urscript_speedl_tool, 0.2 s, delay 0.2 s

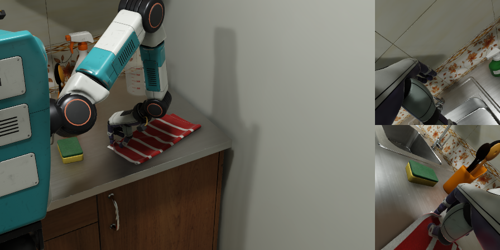R -199 1061 1523, -17 98 6, -92 -18 34, 4, tips 15 31 122, 16 64 122, 6 36 86, -9 31 79, -18 32 70. L -615 777 1558, 0 100 0, 53 0 -85, 93, tips 15 10 122, 21 -103 119, 4 -105 123, -13 -106 119, -28 -102 98. Camera 1086, 2 54 84, 100 -3 0

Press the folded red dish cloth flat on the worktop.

speedl(in_tool([-0.002, 0.017, 0.000, -0.09, -0.03, -0.01]), a=5) # right
rq_move(229) # right
set_thumb([0.001, -0.025, 0.000]) # right
set_index([-0.004, 0.027, -0.002]) # right
set_middle([0.000, 0.000, 0.000]) # right
set_ring([0.000, 0.000, 0.000]) # right
set_little([0.000, 0.000, 0.000]) # right
speedl(in_tool([0.000, 0.000, 0.000, 0.00, 0.00, 0.00]), a=5) # left
rq_move(0) # left
set_thumb([0.000, 0.000, 0.000]) # left
set_index([0.000, 0.000, 0.000]) # left
set_middle([0.000, 0.000, 0.000]) # left
set_ring([0.000, 0.000, 0.000]) # left
set_little([0.000, 0.000, 0.000]) # left
